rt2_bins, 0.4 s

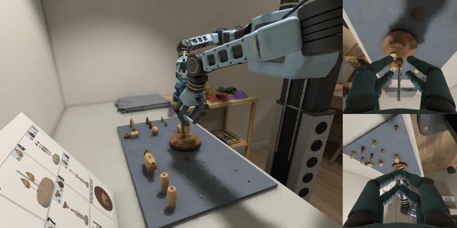R 381 -264 1005, 16 65 -74, -97 24 0, 0, tips 19 -5 129, 19 5 130, -19 5 130, -19 -5 130. L 451 53 912, 7 -36 -93, 98 18 0, 27, tips 19 22 131, 19 -21 131, -19 -21 131, -19 21 131. Base. Camera 634 685 1165, -18 -93 -34, -98 19 -2

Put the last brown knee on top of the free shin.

0 128 129 128 128 128 128 255 128 128 128 128 128 128 128 128 128 128 128 128 143 169 105 101 123 127 193 128 128 128 128 128 128 128 128 128 128 128 128 128 128 128
